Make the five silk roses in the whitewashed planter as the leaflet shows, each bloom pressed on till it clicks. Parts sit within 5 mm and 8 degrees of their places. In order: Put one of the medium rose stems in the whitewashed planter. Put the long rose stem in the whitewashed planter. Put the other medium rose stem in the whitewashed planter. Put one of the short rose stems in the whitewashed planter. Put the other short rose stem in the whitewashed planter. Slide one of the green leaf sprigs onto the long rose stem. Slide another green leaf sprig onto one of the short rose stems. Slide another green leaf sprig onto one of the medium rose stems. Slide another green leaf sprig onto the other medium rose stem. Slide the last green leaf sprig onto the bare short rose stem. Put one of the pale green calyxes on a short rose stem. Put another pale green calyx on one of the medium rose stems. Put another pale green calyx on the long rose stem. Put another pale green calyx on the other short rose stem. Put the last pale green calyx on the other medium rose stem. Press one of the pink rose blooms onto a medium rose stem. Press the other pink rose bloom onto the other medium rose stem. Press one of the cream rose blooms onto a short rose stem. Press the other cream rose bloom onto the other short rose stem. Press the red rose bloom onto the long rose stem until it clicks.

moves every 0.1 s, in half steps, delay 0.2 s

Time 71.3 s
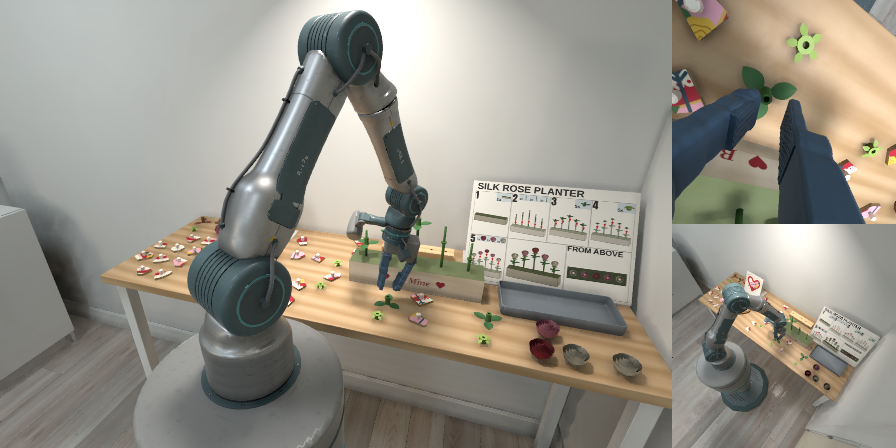C523 R529635451482598502403482518023e502492411

hold
hold
hold
R498514493
R498528487
R498536489
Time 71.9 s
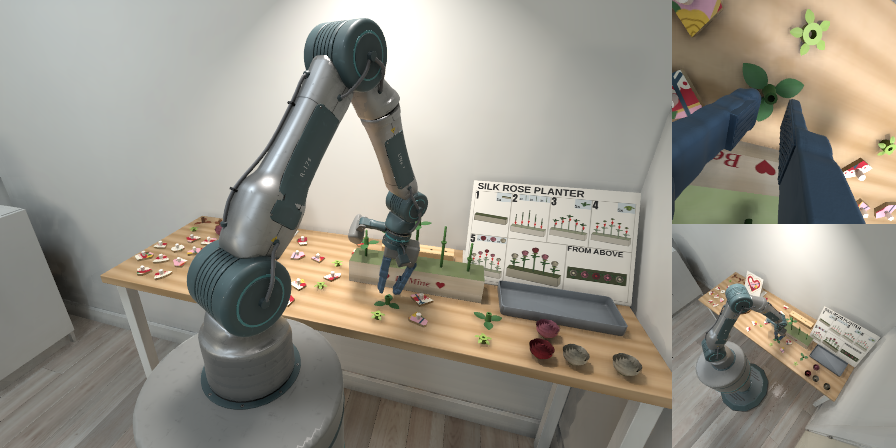C523 R529637451483598503403483519023e504493413

R499530496500500500493
R501518498
R503506497
R501498496501500498504
hold
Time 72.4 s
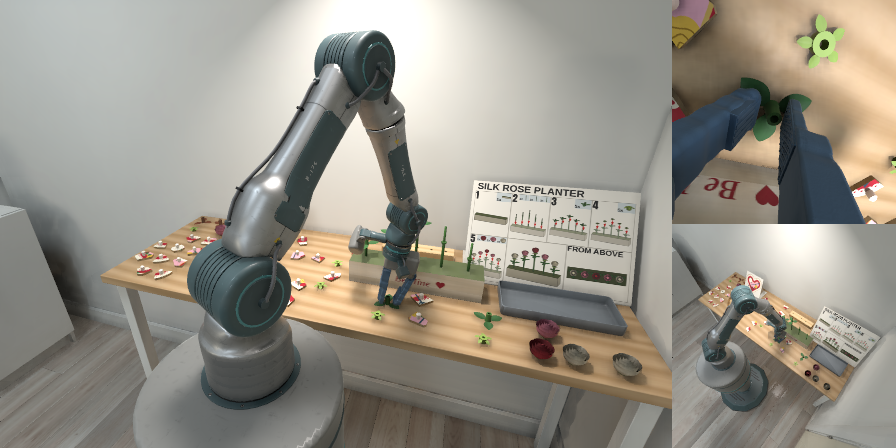C523 R530643450482598503403482519016e507497415

hold
R498498499500500500484
hold
hold
R498496499
